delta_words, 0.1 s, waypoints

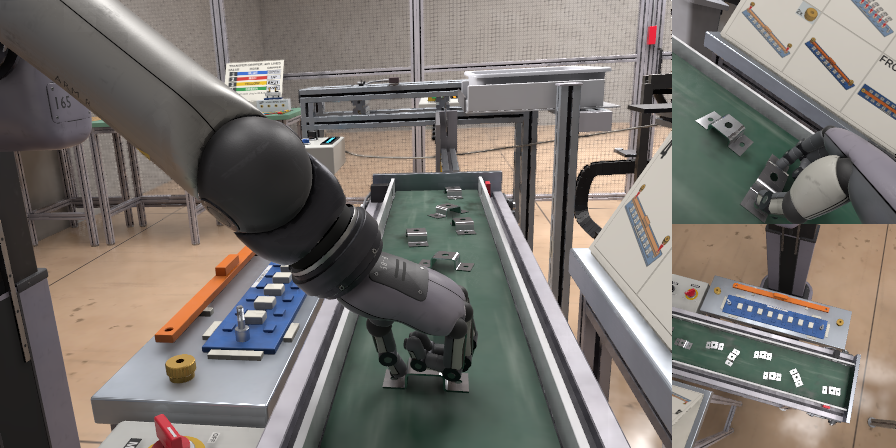R 56 224 395, 7 95 31, 98 0 -19, 17, tips 13 19 105, 13 60 105, 5 37 63, -8 34 56. Base. Camera 1138, -1 26 96, 100 5 0

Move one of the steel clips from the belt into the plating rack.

R up 2 cw 1 close 16t500511498i501490498m500500497r500500497 B501501500
